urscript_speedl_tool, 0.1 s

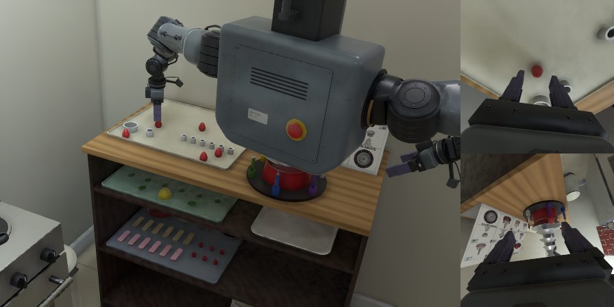R 542 661 1178, -58 64 50, -65 0 -76, 94. L -235 801 1715, 0 100 0, 13 0 -99, 52. Base. Camera 861, 4 49 87, 100 -7 0

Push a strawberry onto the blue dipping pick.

speedl(in_tool([0.000, 0.000, 0.000, 0.00, 0.00, 0.00]), a=5) # right
rq_move(0) # right
speedl(in_tool([0.001, -0.003, 0.024, 0.00, 0.00, 0.00]), a=5) # left
rq_move(114) # left
set_base([0.000, 0.000, 0.00])
